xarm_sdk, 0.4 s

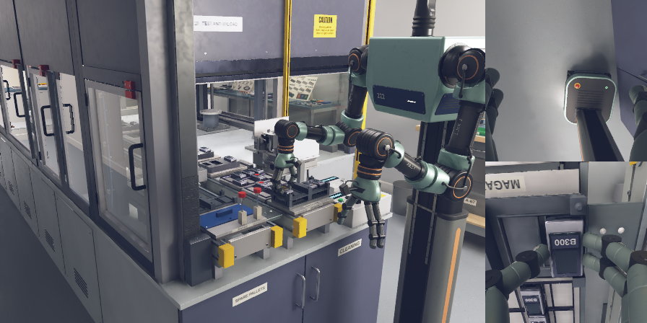R 353 -310 232, 0 0 -100, 96 27 0, 31, tips 0 -24 145, 12 23 146, -12 23 146. L 428 230 310, 13 1 -99, 2 -100 0, 126, tips 0 75 145, 12 -74 147, -12 -74 147. Base. Camera 1092 1034 798, -37 -88 -29, -92 39 0
right.set_servo_cartesian([353.5, -309.7, 232.3, 179.9, 0.1, 105.6])
right.set_gripper_position(207)
right.move_thumb(0.0, -24.5, 144.9)
right.move_index(11.5, 23.3, 146.2)
right.move_middle(-11.5, 23.3, 146.3)
left.set_servo_cartesian([427.9, 230.2, 309.8, -179.8, -7.4, 0.9])
left.set_gripper_position(850)
left.move_thumb(0.0, 75.1, 145.4)
left.move_index(11.5, -74.1, 146.5)
left.move_middle(-11.5, -74.1, 146.5)
base.move(0.0, 0.0, 0.0)

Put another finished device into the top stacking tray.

right.set_servo_cartesian([353.6, -310.6, 221.2, 179.9, 0.1, 105.6])
right.set_gripper_position(107)
right.move_thumb(0.0, -9.6, 140.1)
right.move_index(11.5, 11.3, 143.0)
right.move_middle(-11.5, 11.2, 143.1)
left.set_servo_cartesian([427.7, 230.6, 309.7, -179.8, -7.5, 0.9])
base.move(-0.1, 0.0, 0.0)
